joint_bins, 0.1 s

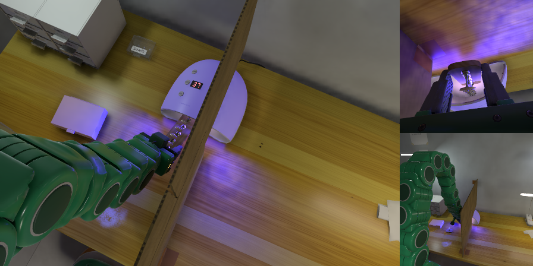R joints 2 9 0 35 6 -6 -2, 609 -33 820, 48 -6 -87, 12 99 0, 45. Camera 453 -196 1632, 26 12 -96, 43 -90 0

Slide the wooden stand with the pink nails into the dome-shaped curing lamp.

129 130 129 127 127 125 128 96
